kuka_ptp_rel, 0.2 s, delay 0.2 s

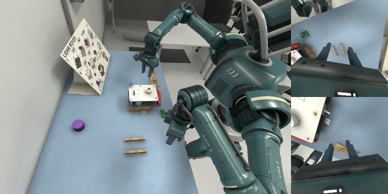R joints 110 30 -111 99 -74 77 7, 461 -112 129, 0 0 -100, 83 -55 0, 40. L joints 100 75 -78 130 106 -105 42, 318 293 201, 0 0 -100, 26 97 0, 54. Torso joints 381. Base. Camera 436 550 675, 0 -66 -75, -98 -14 12

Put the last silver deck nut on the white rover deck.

R: PTP_REL {A1 -1.51, A2 4.07, A3 0.15, A4 3.95, A5 -2.89, A6 -0.29, A7 -16.46}
